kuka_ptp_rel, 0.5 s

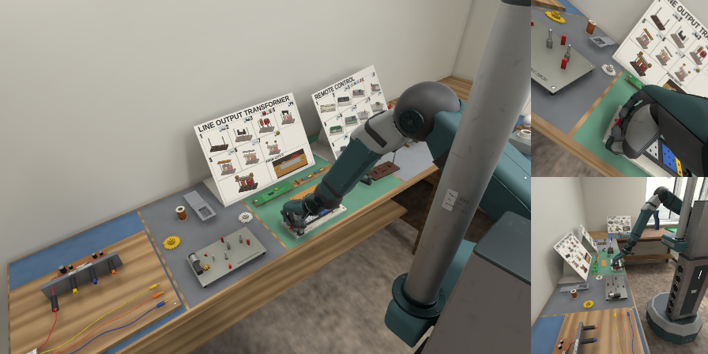R joints -91 53 101 -11 9, 26 601 17, -10 1 -100, 11 99 0, 11, tips 17 28 106, 17 65 108, 6 44 67. Torso joints 646. Base. Camera -454 69 785, 47 64 -61, 77 -63 -6

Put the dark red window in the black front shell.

PTP_REL {A1 -1.19, A2 0.29, A3 -1.47, A4 1.42, A5 -5.32}
GRIP(8.3)
SET_middle({middle_x 0.0, middle_y 0.0, middle_z 1.1})
